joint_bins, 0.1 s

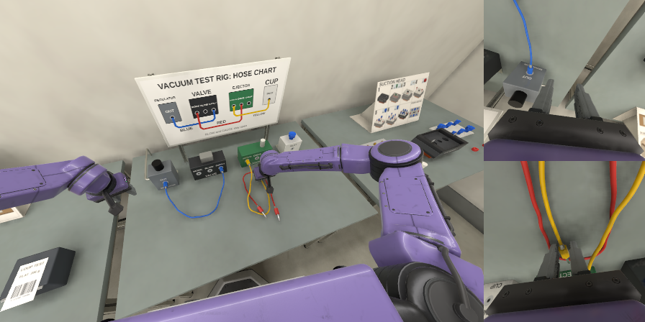R joints 91 41 59 98 -96 -58 77, 548 -184 24, 31 4 -95, -11 99 0, 23. L joints 158 45 4 124 82 49 -123, 470 343 179, 29 11 -95, -34 94 0, 40. Torso joints 806. Base. Head -10 50. Camera 126 -14 697, 63 -11 -77, -18 -98 0

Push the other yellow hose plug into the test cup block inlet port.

127 128 128 126 129 130 121 63 128 128 128 128 128 128 128 110 128 128 128 128 128 128
